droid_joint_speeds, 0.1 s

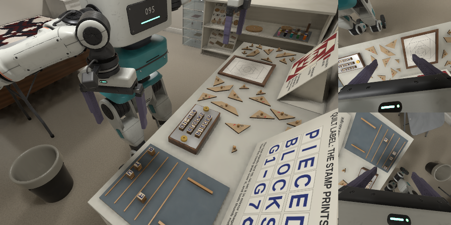R joints 74 80 -56 130 -81 105 112, 320 -332 998, 1 0 -100, -88 -48 -1, 128. L joints 105 78 -83 123 -75 106 -132, 339 340 1037, 0 0 -100, 0 100 0, 128. Torso joints 358. Base. Camera 691 -540 1387, -49 56 -67, 77 63 -4

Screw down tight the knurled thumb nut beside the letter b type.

[0.00, 0.06, 0.01, 0.01, 0.02, 0.00, -0.05, 0.00, 0.00, 0.00, 0.00, 0.00, 0.00, 0.00, 0.00, 0.00, 0.000, 0.000, 0.000, 0.00]
